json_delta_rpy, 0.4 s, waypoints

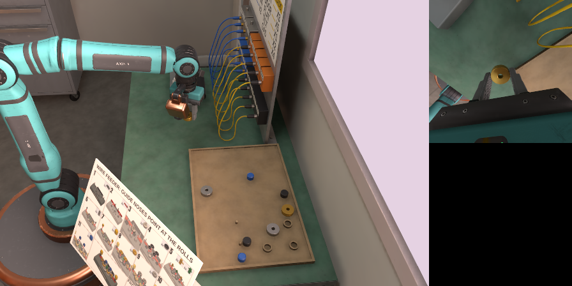R 572 -143 125, 0 -1 -100, 71 -70 1, 39. Base. Camera 193 -1101 1018, 32 63 -71, 90 -44 2

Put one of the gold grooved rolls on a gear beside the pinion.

{"arm": {"position": {"x": 26.9, "y": 114.3, "z": 14.7}, "rotation": {"roll": 0.5, "pitch": -0.2, "yaw": 9.5}, "grip": 0.26}, "base": {"forward": -0.1, "left": 0.1, "turn_left": 0.0}}
